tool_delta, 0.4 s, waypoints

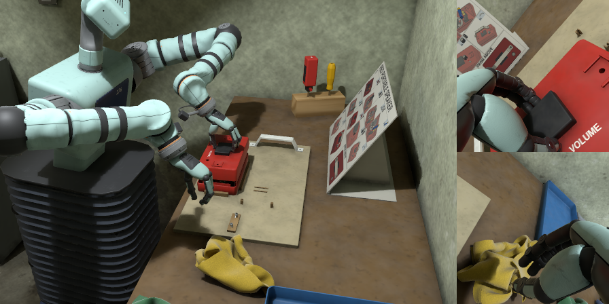R -76 608 839, 0 100 -1, 87 0 -49, 12, tips 12 27 105, 20 52 106, 5 51 105. L -22 658 1157, 0 100 2, -98 0 21, 39, tips 13 -14 104, 20 -65 105, 6 -65 105. Base. Camera 769, -1 50 86, 100 1 0

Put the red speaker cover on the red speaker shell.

R500500500500500500499t500500500i500500500m500500500 L499500508500499500485t501482497i499508499m500511497
